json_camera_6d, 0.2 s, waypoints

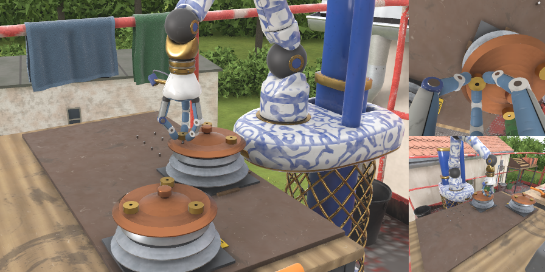R -51 -6 1178, -1 93 37, 92 -14 36, 21, tips 0 -18 146, 16 10 146, -16 9 146. Base. Camera 1361, 0 -93 -36
{"arm": {"position": [-0.051, -0.006, 1.178], "rotation": [-0.386, -0.341, 0.857, 0.922, -0.135, 0.362], "gripper": 0.021, "thumb": [0.000, -0.018, 0.146], "index": [0.016, 0.010, 0.146], "middle": [-0.016, 0.009, 0.146]}, "base": [0.000, 0.000, 0.000]}

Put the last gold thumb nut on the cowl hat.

{"arm": {"position": [-0.051, -0.001, 1.180], "rotation": [-0.590, -0.306, 0.747, 0.807, -0.211, 0.551], "gripper": 0.007, "thumb": [0.000, -0.007, 0.140], "index": [0.001, 0.002, 0.138], "middle": [0.000, 0.000, 0.137]}, "base": [0.000, 0.000, 0.000]}
